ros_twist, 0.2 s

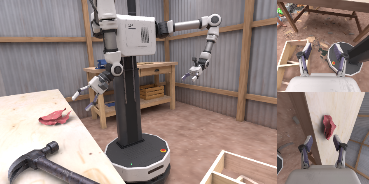R 401 -481 841, -7 -77 -64, -5 -64 77, 64. L 340 253 852, 15 -89 -43, -99 -17 0, 70. Camera 1146 -615 1035, -84 49 -22, 51 86 -6

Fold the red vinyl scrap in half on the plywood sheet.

right_twist: {linear: {x: 0.001, y: -0.002, z: 0.011}, angular: {x: 0.35, y: -0.08, z: -0.07}}
right_gripper: {position: 0.064}
left_twist: {linear: {x: 0.000, y: 0.000, z: 0.000}, angular: {x: 0.00, y: 0.00, z: 0.00}}
left_gripper: {position: 0.070}
